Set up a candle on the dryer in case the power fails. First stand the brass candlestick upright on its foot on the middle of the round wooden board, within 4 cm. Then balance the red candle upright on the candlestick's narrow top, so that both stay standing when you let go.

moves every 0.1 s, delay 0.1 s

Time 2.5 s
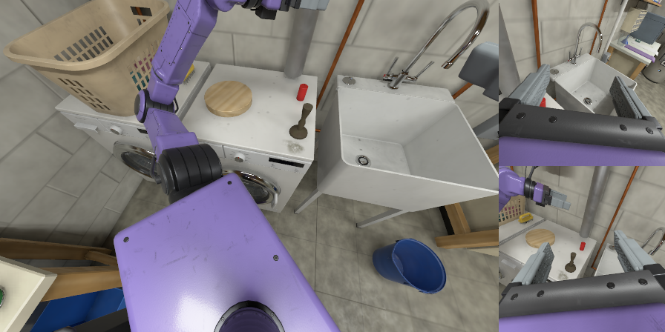C560 R565511293486516598590462519094e594524161 L538527378590519539541496409094e434580348

hold
L500494499499499501500
L500486499497496503500
L502484495495492506500
L505489491492488510500
L507502485490486512500
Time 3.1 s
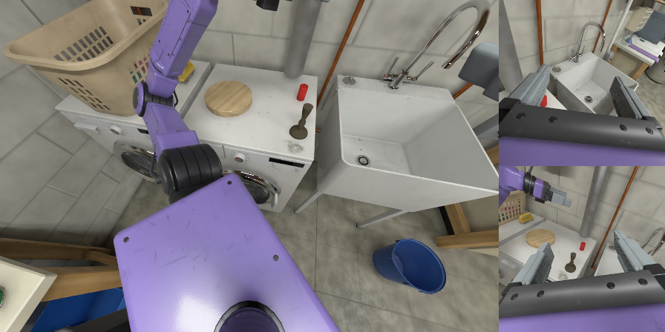C560 R566511293486516598590462519094e594524161 L538523377587524543546495411094e435575349

L509516480489484514500
L511532476489484514500
L512546472489484514500
L513557471489485513500
L514565472489485513500
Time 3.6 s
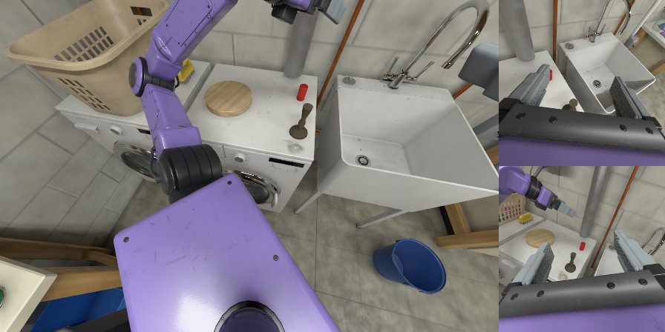C560 R566511293486516598590462519094e594524161 L542533368569547555565492424094e440562353

L513569475490486512500
L512572480490486512500
L510574485490487512500
L508575490490487511500
L507574495491488511500
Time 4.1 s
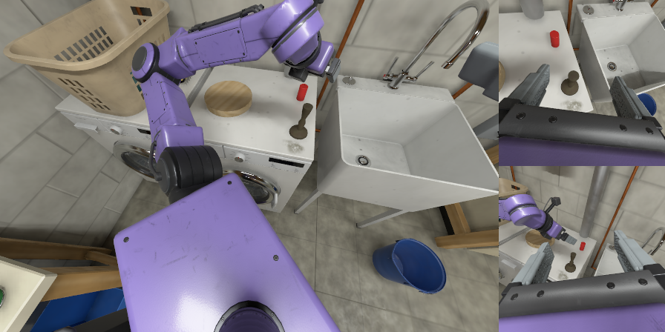C560 R566511293486516598590462519094e594524161 L547562360549565558580495440094e446555355

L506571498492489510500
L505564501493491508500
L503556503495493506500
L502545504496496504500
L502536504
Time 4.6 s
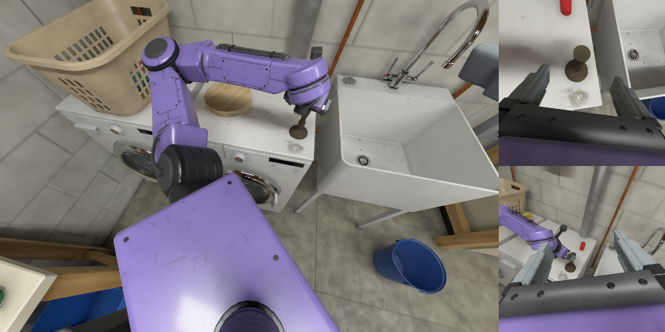C560 R566511293486516598591462519094e594524161 L549589360532576557588499452094e453553357

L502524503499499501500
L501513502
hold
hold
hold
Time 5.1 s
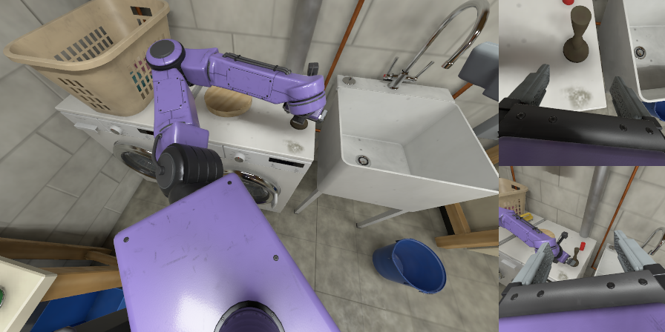C560 R566511293486516598590462519094e594524161 L550597361530577557588500453094e454554358

L500498508500501500500
L501496517501502500500
L502494527502504499500
L502494532503505498500
L503497531503506498500
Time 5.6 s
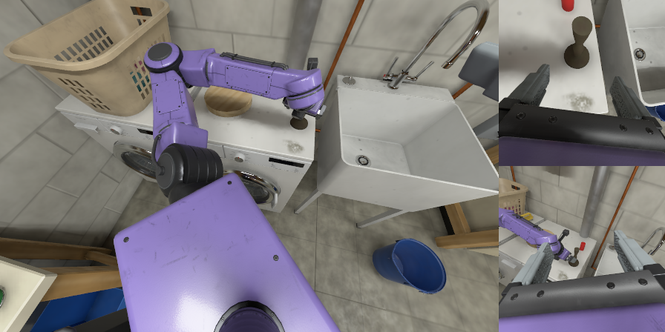C560 R566511293486516598590462519094e594524161 L551595368533576557587500450094e451557357

L504500526503505498500
L503502516502504499500
L502501508
hold
hold
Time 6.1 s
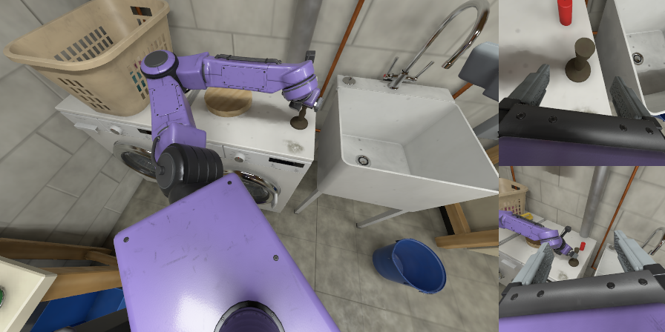C560 R566511293486516598590462519094e594524161 L552595374536574557584500446094e449560356

hold
L503507505
L507515510
L511524517
L513530522
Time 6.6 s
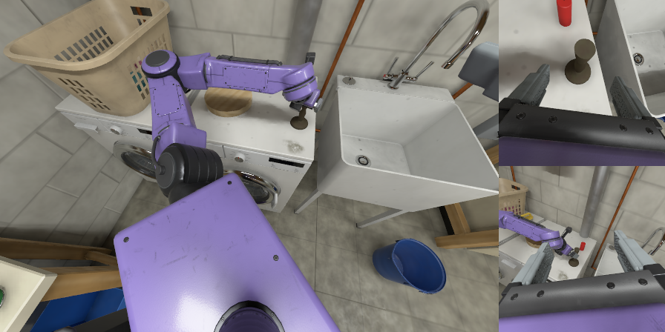C560 R566511293486516598590462519094e594524161 L553598377537574557584500446094e449559357

L515534524
L515535525e516501505
L514533523e516502505
L513528520500500500464
L510522516
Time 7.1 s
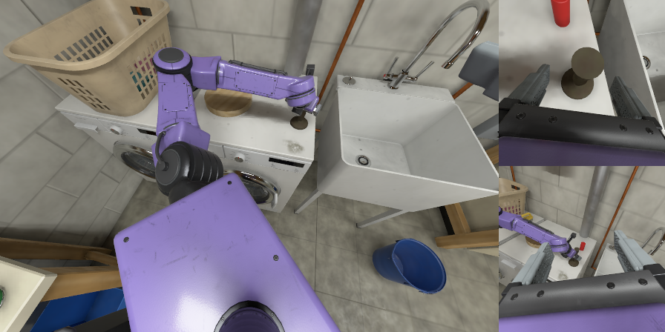C560 R566511293486516598590462519094e594524161 L559611386536574557584500446094e455559359

L508517512
L505511507
hold
L500502501
L500500500500500499460
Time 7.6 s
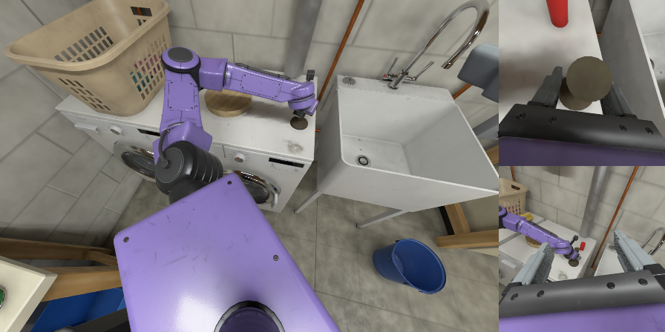C560 R566511293486516598590462519094e594524161 L562617390536574557584500446058e459559360

L500500500500500499460
L500500500500500500460
L500500500500500500472
hold
hold
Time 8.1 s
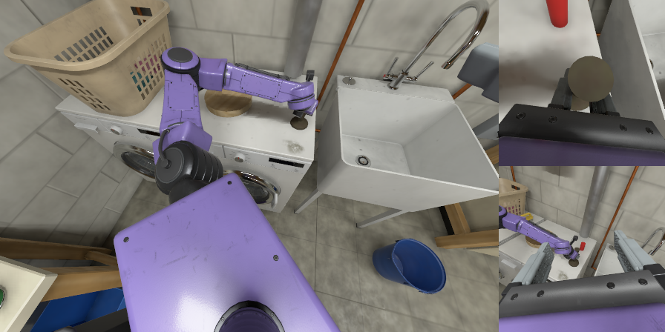C560 R566511293486516598590462519094e594524161 L562617390537574557584500446027e459559360

hold
hold
L497492502
L493484504
L483477508500498500500
L472474512500496500500
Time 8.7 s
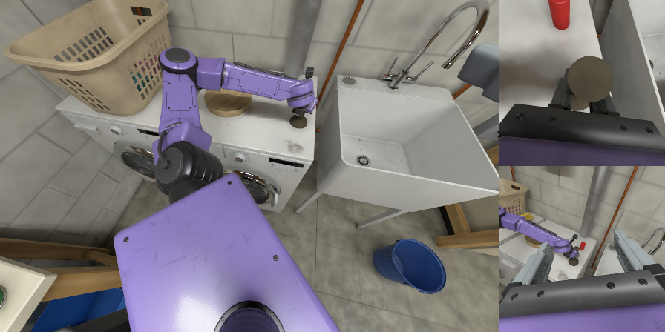C560 R566511293486517598591462519094e594524161 L560615391536574557584500446027e458559359

L459474518500493500500
L449477523500491500500
L442482527500490500500
L439486528500489500500
L438489528500489500500
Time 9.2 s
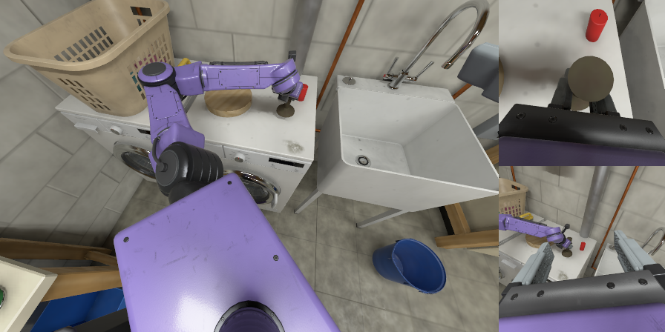C560 R565511293486516598590462519094e594524161 L542606399531574560589500455027e444565355

L439491527501490500500
L443493525501491500500
L449494523501492500500
L457495520500493500500
L465497516
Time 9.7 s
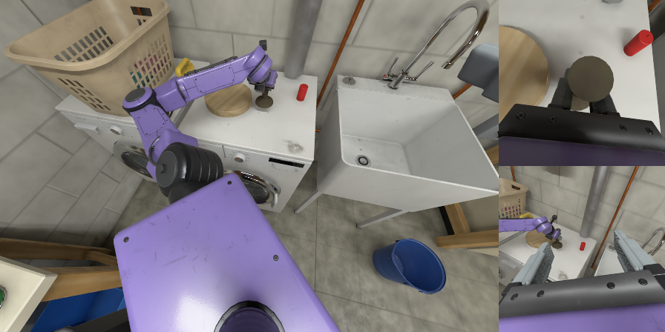C560 R566511293486517598590462519094e594524161 L519603410523574563594500466027e431577345

L477498510
hold
hold
hold
hold
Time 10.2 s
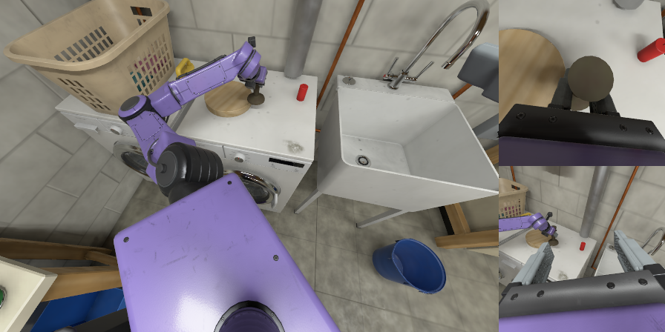C560 R566511293486517598590462519094e594524161 L512602413521574564595500469027e427581342

hold
L488499505501498500500
L475498511501497500500
L459499518500494500500
L449499523500493500500
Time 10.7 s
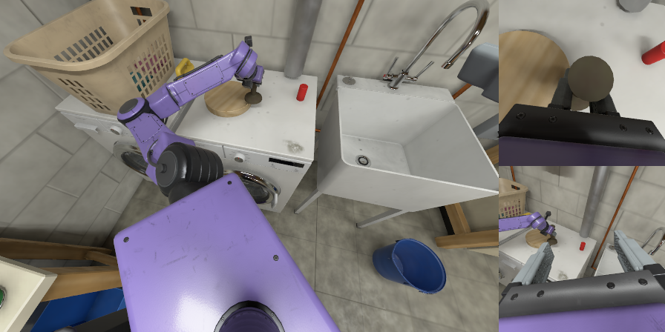C560 R565511293486517598590462519094e594524161 L506602416519574565596500472027e425583339

L444500525500492500500
L443501526500492500500
L449504523500493500500
L456507519500494501500
L468510514
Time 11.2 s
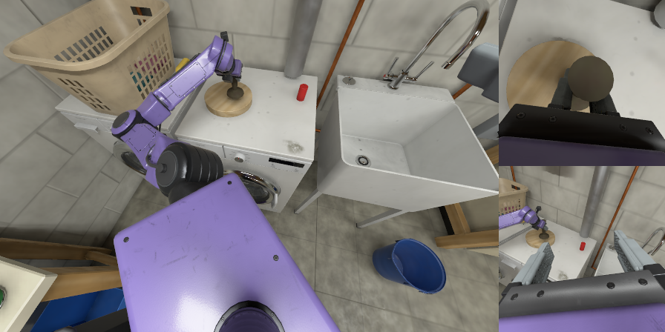C560 R566511293486517598590462519094e594524161 L486603425513574566598500481027e421586334

L478511509501497500500
L488510504
L494507502500499500500
L498505500
L500503499
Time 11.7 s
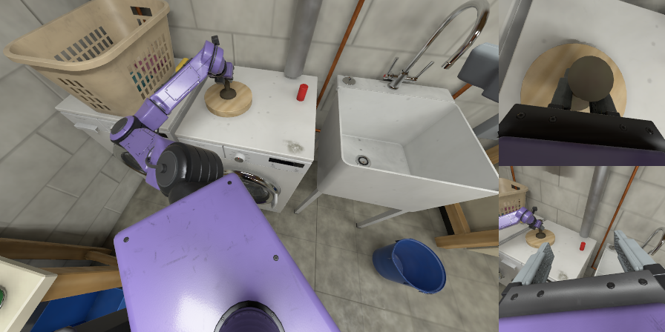C560 R566511293486517598590462519094e594524161 L478608429511574567599500484027e420589330

L501502499
hold
hold
hold
L500501500500500500530
hold
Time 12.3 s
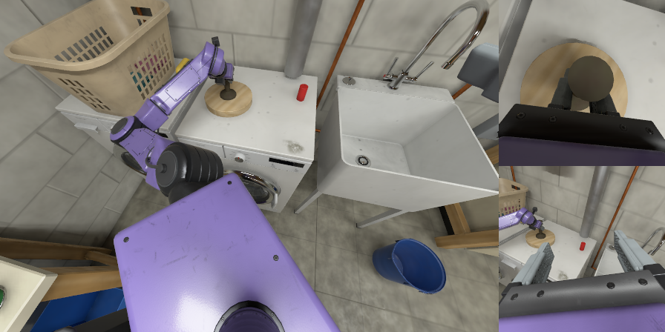C560 R566511293486516598590462519094e594524161 L479608429511574567599500484027e420589331

hold
hold
hold
hold
L499499490500500500537
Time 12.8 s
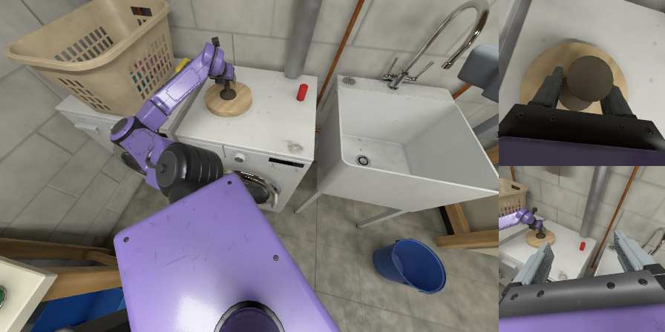C560 R566511293486516598590462519094e594524161 L478609429511574567599500484057e420589330

L499498480
L502497467
L508495458500501500500
L523494455500503500500
L539493457500506500500
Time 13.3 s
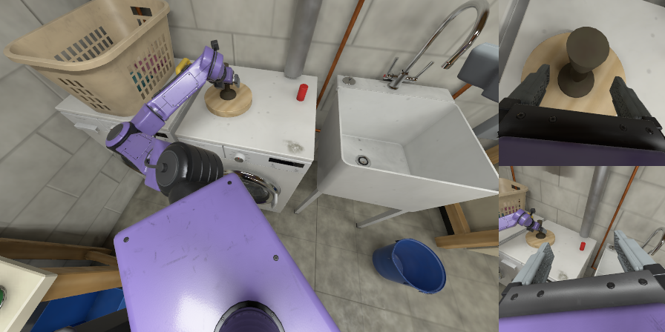C560 R565511293486516598590462519094e594524161 L479608420511573567599500484094e417591325

L554493467500507500500
L564494479500508500500
L570495491500507500500
L572496500501506500500
L572496506501506499500
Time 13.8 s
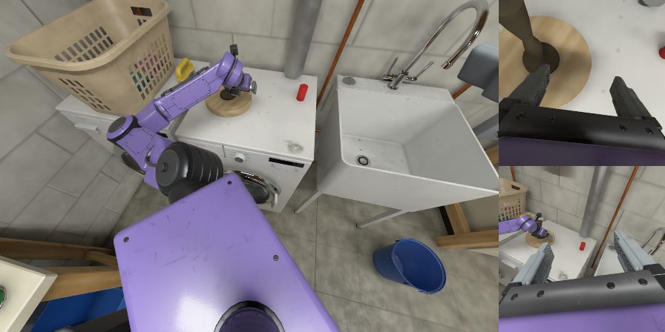C560 R566511293486516598590462519094e594524161 L503605408517573566597500475094e422584336

L572496511501505499500
L571497513501505499500
L571497515501505500500
L570499516501506499500
L570500517501507499500
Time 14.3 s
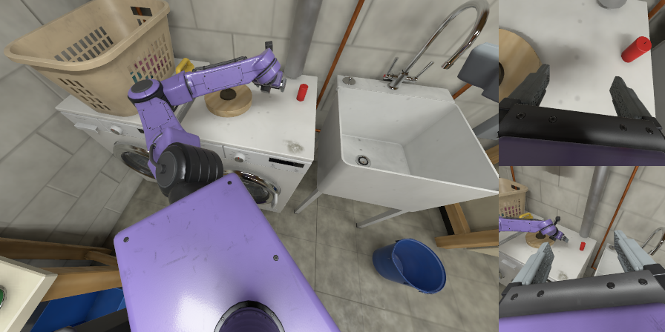C560 R566511293487516598591462519094e594524161 L532604413522572566595501468094e442567354

L568504518501507499500e557463520
L564506518501507499500e557472515
L557511518501507499500
L548513517501506499500
L535515516
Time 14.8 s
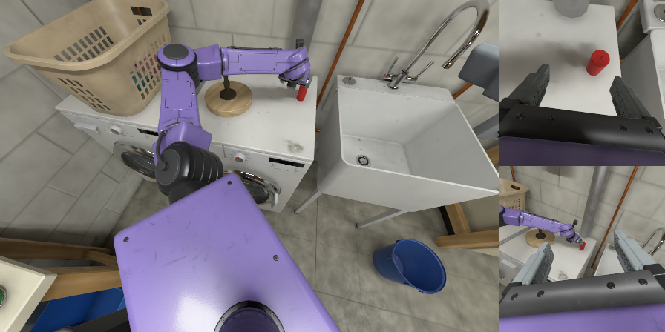C560 R566511293486516598590462519094e594524161 L555606419527572564592501461094e460556360

L523515513
L512511509500501499500
L505506505
L502502502
hold
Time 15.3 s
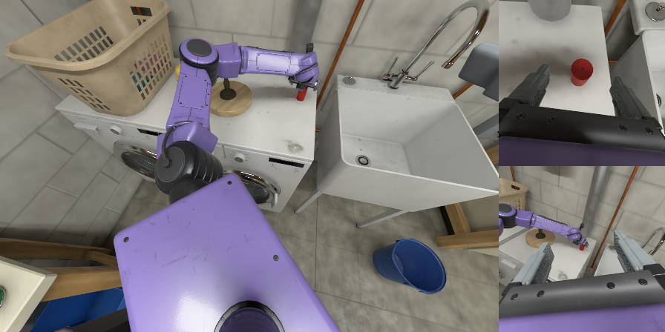C560 R566511293486516598590462519094e594524161 L565611424530571563591500457094e471555361

hold
L502507505
L504516509
L506525514
L508530517
